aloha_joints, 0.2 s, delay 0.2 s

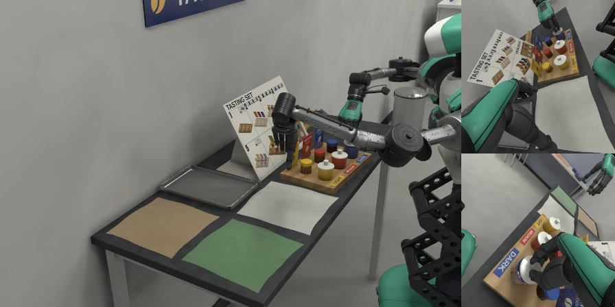R joints 73 68 -64 132 91 -61 -12, 386 -105 919, 0 0 -100, 31 95 0, 9, tips 15 33 124, 24 55 126, 6 59 125, -10 43 55, -22 42 51. L joints 91 39 -48 48 98 -107 -76, 595 307 1022, 0 0 -100, 0 100 0, 96, tips 15 12 123, 21 -106 124, 4 -106 125, -13 -107 122, -28 -104 102. Torso joints 211. Base. Camera 523 1688 1676, 16 -89 -42, -99 -17 -3
[1.592, 0.684, -0.838, 0.837, 1.711, -1.860, -1.332, 1.00, 0.015, 0.012, 0.123, 0.021, -0.106, 0.124, 0.004, -0.106, 0.125, -0.013, -0.107, 0.122, -0.028, -0.104, 0.102, 1.272, 1.181, -1.121, 2.295, 1.581, -1.059, -0.215, 0.09, 0.015, 0.033, 0.124, 0.024, 0.055, 0.126, 0.006, 0.059, 0.125, -0.010, 0.043, 0.055, -0.022, 0.042, 0.051, 0.211, 0.000, 0.000, 0.000]

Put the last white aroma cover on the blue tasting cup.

[1.592, 0.684, -0.838, 0.837, 1.711, -1.860, -1.332, 1.00, 0.015, 0.012, 0.123, 0.021, -0.106, 0.124, 0.004, -0.106, 0.125, -0.013, -0.107, 0.122, -0.028, -0.104, 0.102, 1.269, 1.178, -1.123, 2.296, 1.574, -1.056, -0.211, 0.00, 0.018, 0.045, 0.121, 0.021, 0.046, 0.123, 0.006, 0.054, 0.123, -0.011, 0.044, 0.055, -0.021, 0.042, 0.051, 0.211, 0.000, 0.000, 0.000]
